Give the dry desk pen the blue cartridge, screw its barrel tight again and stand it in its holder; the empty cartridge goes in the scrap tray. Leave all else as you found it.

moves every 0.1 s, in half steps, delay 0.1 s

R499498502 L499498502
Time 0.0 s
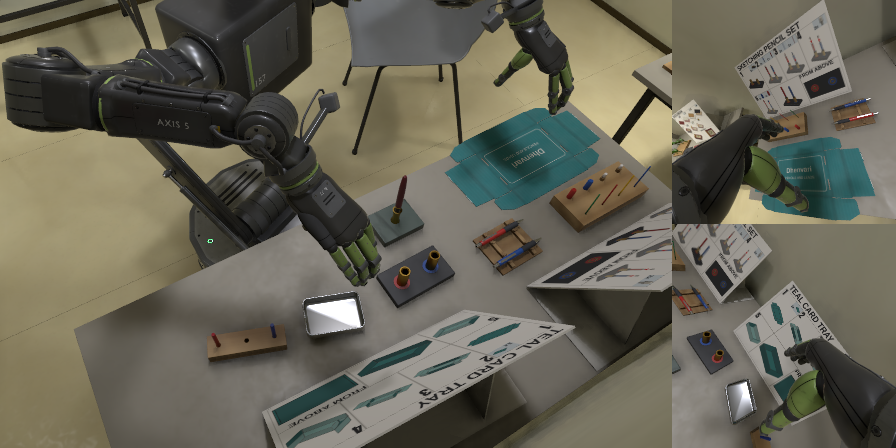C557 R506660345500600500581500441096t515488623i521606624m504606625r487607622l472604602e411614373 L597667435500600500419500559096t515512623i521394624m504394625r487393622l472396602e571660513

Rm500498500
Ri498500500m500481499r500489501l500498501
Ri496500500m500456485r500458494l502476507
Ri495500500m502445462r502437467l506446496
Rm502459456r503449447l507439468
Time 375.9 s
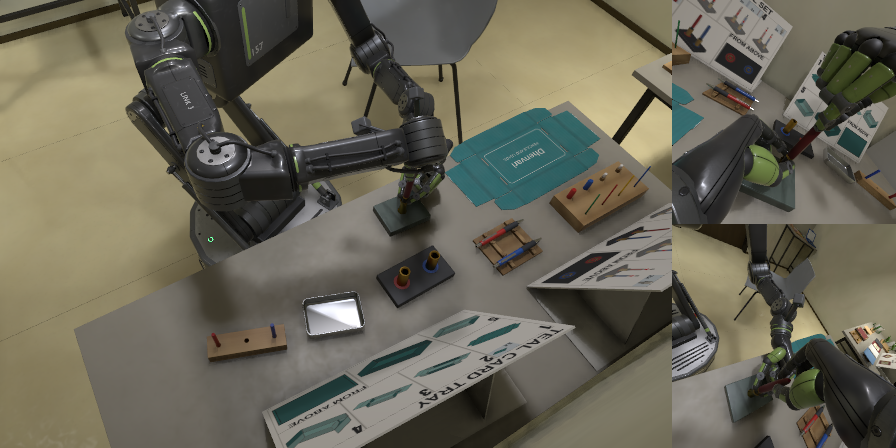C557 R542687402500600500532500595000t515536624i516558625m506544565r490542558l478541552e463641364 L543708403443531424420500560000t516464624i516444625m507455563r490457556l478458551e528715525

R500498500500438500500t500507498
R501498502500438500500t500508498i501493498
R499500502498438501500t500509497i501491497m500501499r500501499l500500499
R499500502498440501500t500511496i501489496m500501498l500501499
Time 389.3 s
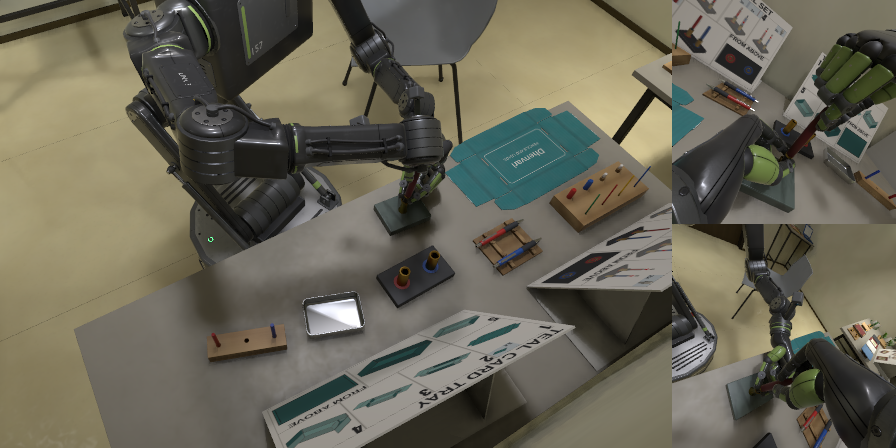C557 R542687402500600500545500589000t515536625i516556626m506544574r490540566l478540560e463628365 L543708403443531424420500559000t517462624i517443626m507455563r490457556l478458551e528715525

R500500500499562498500
R501498502499560498500i499502500
R499498502502540499500i499503500
R501498502
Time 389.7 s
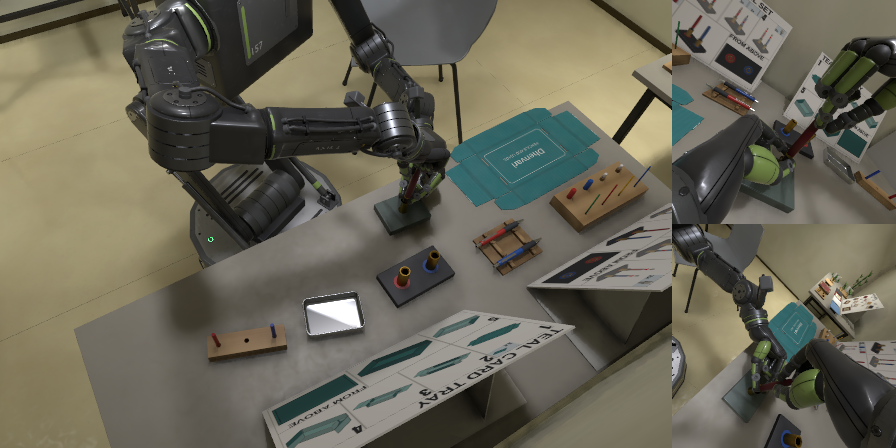C557 R542686402500600500579500562000t515536625i516555625m506544574r490540566l478540560e455620364 L543708403443531424420500559000t517462624i517443626m507455563r490457556l478458551e528715525

Ri499503501
Ri499503501 Lt501485494
hold
hold
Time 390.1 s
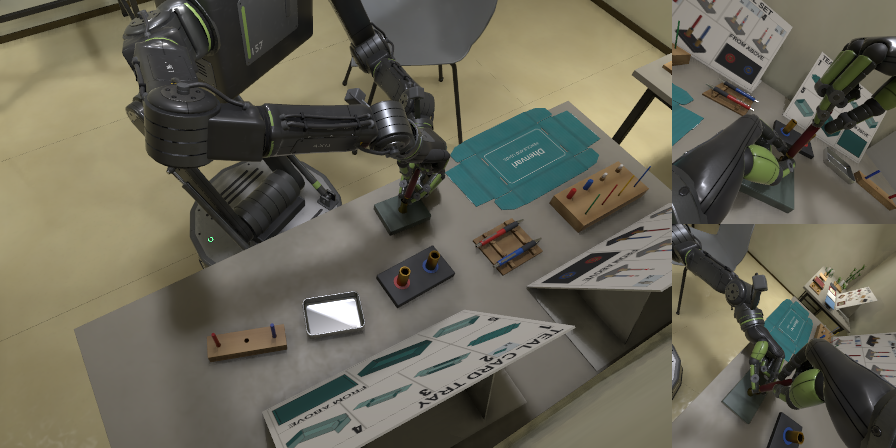C557 R542686402500600500581500559000t515536625i516558626m506544574r490540566l478540560e454619364 L543708403443531424420500560000t517462624i517443626m507455563r490457556l478458551e528715525

hold
Rt500506500i500498500 Lt500485494i503520491
R499498504
R499498502t500502499i501496499
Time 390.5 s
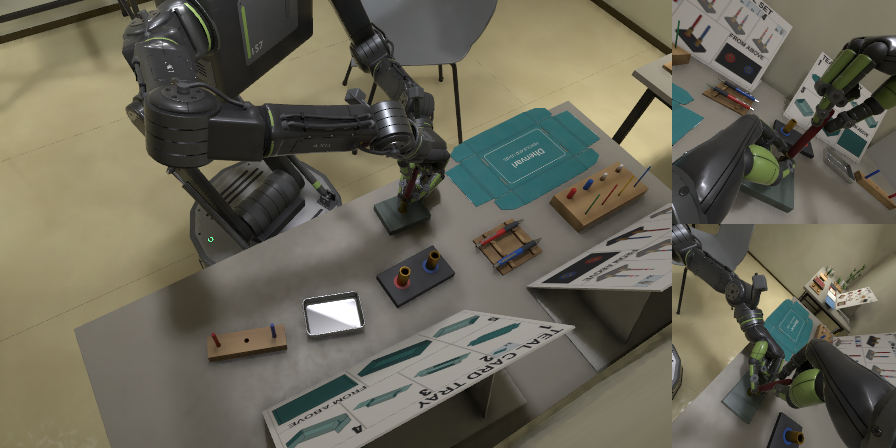C557 R542686402500600500581500559000t515538625i515559627m506544574r490540566l478540560e455619364 L543708403443531424420500560000t517463624i518444626m507455563r490457556l478458551e528715525

Rt500505497i501491497m500500499r500501499l501500499
R499498498t501509496i502487496m500500497r500500497l501500497
Rt501513496i502486495
R498498501t501511497i502489496m500500497r500500497l501500497
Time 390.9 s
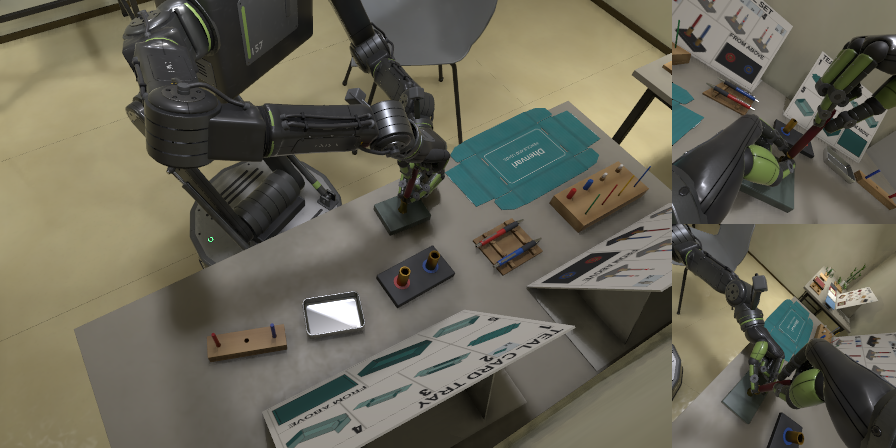C557 R542686402500600500580500559000t516537624i516556626m506544573r490540564l479540558e455619364 L543709403443531424420500560000t517463624i519444626m507455563r490457556l478458551e528715525

Rt500509497i501491497m500500497r500500497l501500498
Rt500507497i501493497m500500497l501500498
Rt500508497i502493497m500500497r500500497l500500498
Rt499497501i500503501m500500503r500500502l500500502
R499496502t499502500i500499500m500500505r500501504l500499504
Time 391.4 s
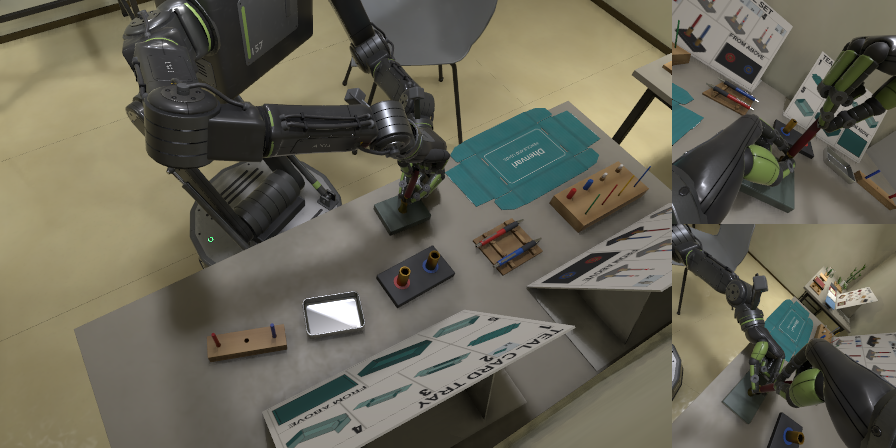C557 R542686402500600500580500559000t516542623i517552624m506544568r490540561l479540555e454619364 L543708403443531424420500560000t518462624i519443626m507455563r490457556l478458551e528715525

Rt499507498i500494498m500500502r500501502l500500502
Rt500511496i501489496m500500497r500501498l500500498
Rm500500497l501500497
R498498501t501510496m500500497r500500497l501501498
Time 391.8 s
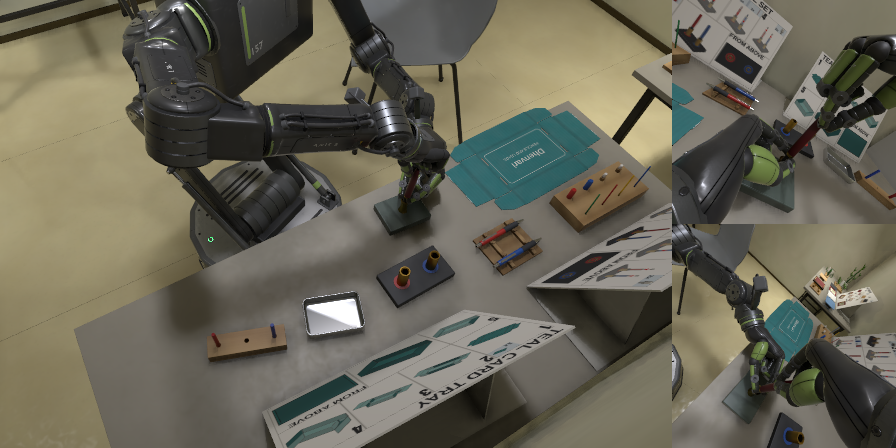C557 R542686402500600500581500559000t516541624i517552625m506544571r490541563l479539557e454619364 L543708403443531424420500560000t518462624i519443626m507455563r490457556l478458551e528715525

Rt500510496i502490496m500500497r500500497l501501498
Rl500500498
R499498502m500500497r500501497l500500498 Lt501485495
Rm500500497l500500498
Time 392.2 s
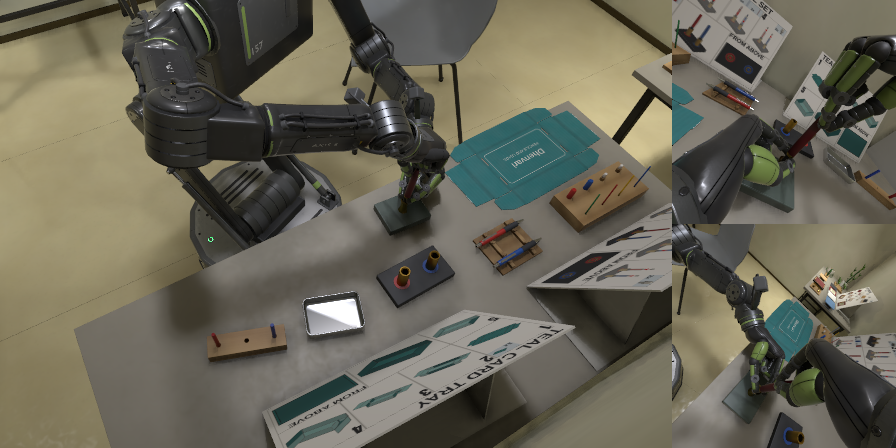C557 R542686402500600500580500559000t516542623i517552625m506544567r490541559l479540554e454619364 L543708403443531424420500560000t518462624i519443626m507455563r490457556l478458551e528715525

Rt500508497i501492497m500500497r500501498l500501498
Rt499504498i500495498m500501498
Rt499503499i500497499r499501499
Rt500504499m500500501r499501500l500500501
Rt500506498i501495498
Rt500507498i501493498l500501500
R498498501499496498500i501494498m500501499r500501499
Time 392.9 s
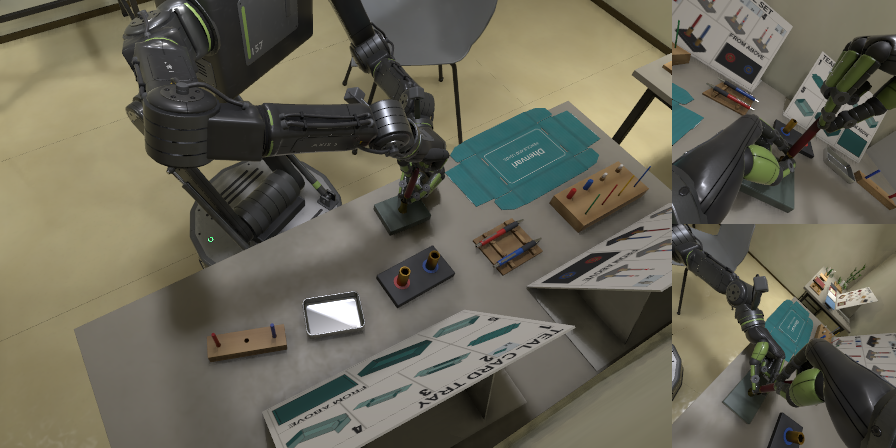C557 R542686402500600500580500559000t516541624i517552625m506544564r490542557l478541552e454619364 L543708403443531424420500560000t518462624i519443626m507455563r490457556l478458551e528715525

R498498501499484498500t500504499i501497499m500501499
R498498501500474500500t500505498i501496498m500501500r500500501l501500500
R501498502500470500500t500507498i501494498m500500501r500500501
R501498502500468500500t500508497i501493497m500499500r500500499
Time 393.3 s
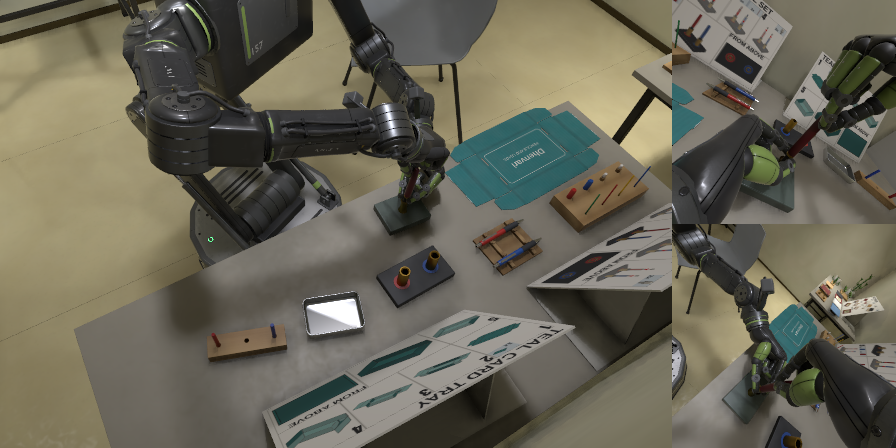C557 R541686402501600500574499568000t516541624i517552625m506545564r490543557l478542552e455622363 L543708403443531424420500560000t518463624i519443626m507455563r490457556l478458551e528715525

R499498502500468500500t500509497i501491497m500500499l500500499
R498498501500470500500t500510496i501490496
R498498501500470500500
R498498501500470500500t500511496i502489496
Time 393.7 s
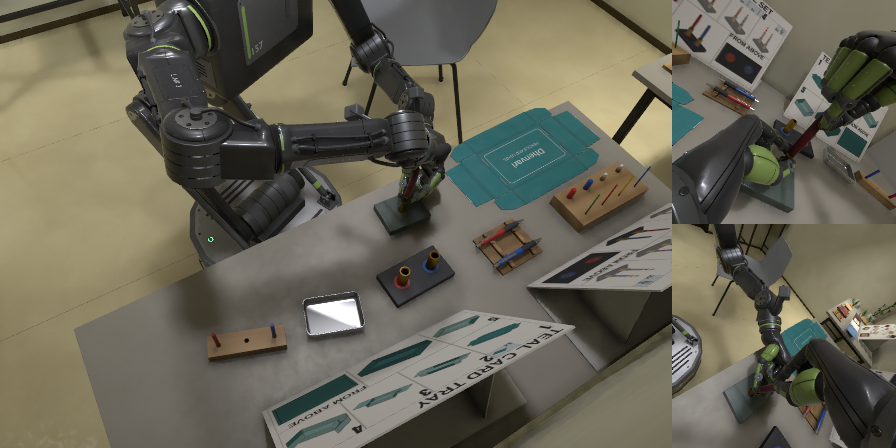C557 R541686402501600500556499583000t516542624i517551625m506545563r490543556l478542551e458628363 L543708403443531424420500560000t518463624i519443626m507455563r490457556l478458551e528715525

R499498502500470500500
R499498502498470501500
R499498502498470501500
R500498500500470500500 Lt502484494
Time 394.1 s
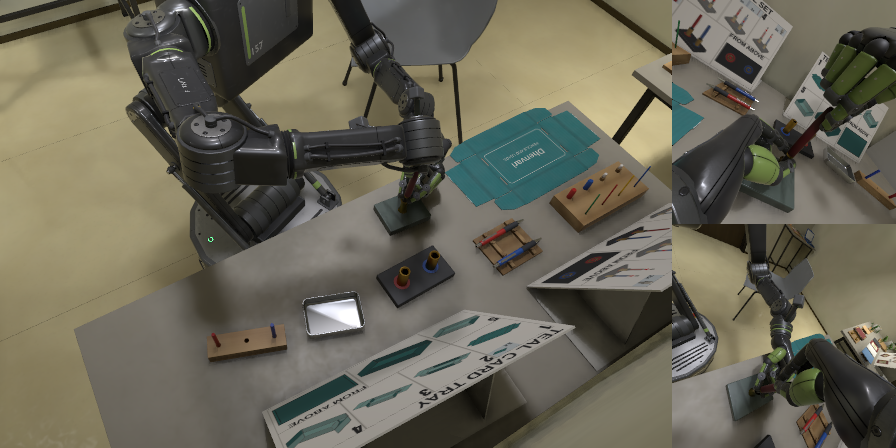C557 R541686402500600500535500594000t516542624i517551625m506545563r490543556l478542551e463631365 L543708403443531424420500560000t518463624i519444626m507455563r490457556l478458551e528715525

R500498500500470500500
R498498501500470500500
R497498503500470500500
R499498502500470500500
